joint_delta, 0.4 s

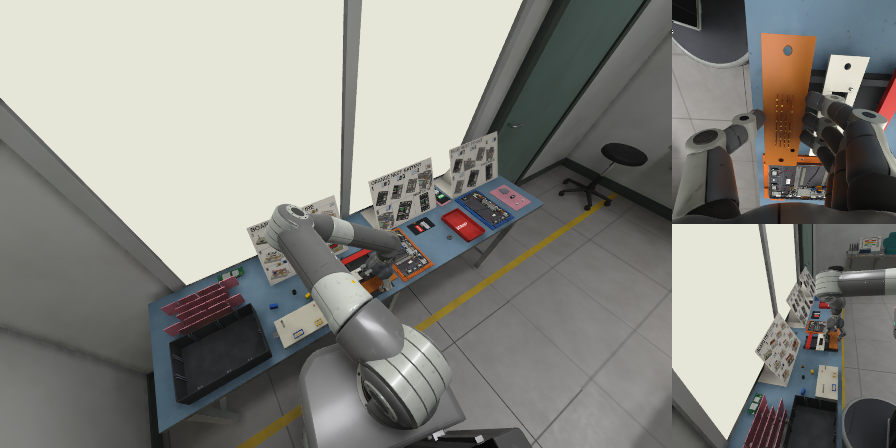R joints -25 86 -54 114 84 66 -123, 455 -185 78, 0 2 -100, 97 23 0, 49, tips 0 -37 175, 30 35 178, 0 35 178, -30 35 178. Torso joints 995. Base. Camera 15 134 1061, 62 -19 -76, -29 -96 0

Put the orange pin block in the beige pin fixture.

R419418500579453527517486t500531490i500483496m500483496r500483496
